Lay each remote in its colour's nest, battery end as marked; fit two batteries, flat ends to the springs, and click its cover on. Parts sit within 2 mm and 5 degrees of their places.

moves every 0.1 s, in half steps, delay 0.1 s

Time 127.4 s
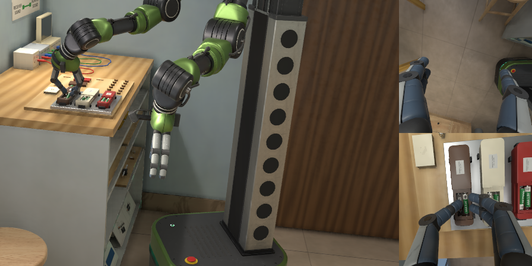C519 R407635725502593537600499497013t500485645i512515647m488515646e478564769 L489639593492599491486508599126t500575645i512426647m488426647e528568660

hold
Rt500499500
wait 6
R496486513499498508500
R490474525499494516500
R486478534500492522500
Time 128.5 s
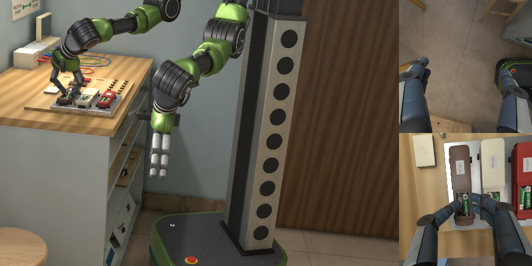C519 R406633727498593537600503498015t500483645i512516647m488515646e480566772 L489639593493599491486508599126t500575645i512426647m488426647e528568660

R486492534502490523500
R490510523501494516500
R495520507
R498524498
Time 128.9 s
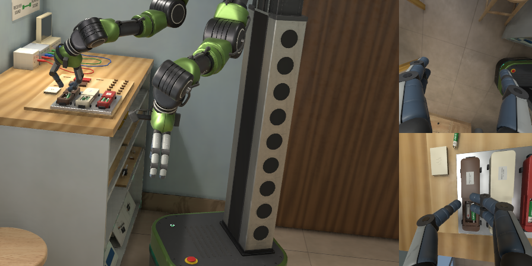C519 R404633731487592537599513502015t500483645i512516647m488515646e483570776 L489638593492599490486508599126t500575645i512426647m488426647e528568660

R501522496
Rm500503501
R502508500m500504502
hold
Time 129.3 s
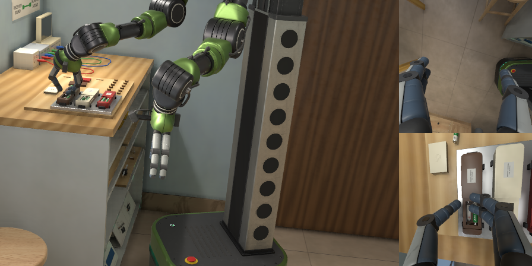C519 R403635730487592537599514502014t500483645i512516647m488513645e482569775 L489639593492599490486508599126t500575645i512426647m488426647e528568660

Rm500506503
hold
R502502502m500507503 L500498502
R503488507498500502500m500508503
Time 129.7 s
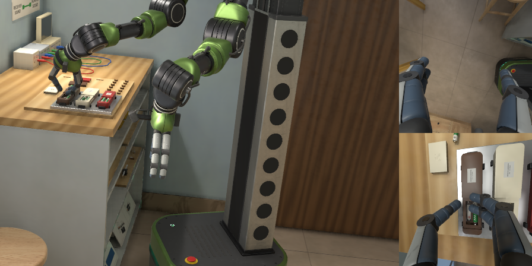C519 R403635730487592537599514502014t500483645i512516647m488513646e482569775 L489638593492599490486508599126t500575645i512426647m488426647e528568660

R502474512493500503500m500508503
R499468528483502505500m500507502
R499474546472504508500m500501500
R498484562466506511500m500497499
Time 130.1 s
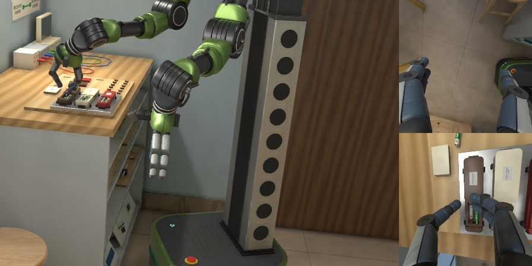C519 R403631733484594529599516500018t500483645i512516647m488520648e486574782 L489639593492599491486508599126t500575645i512426647m488426647e528568660

R496490576462510512500m500496499
R493492590464512510500
R491496604467516505500m500498499
R490502612475518494500
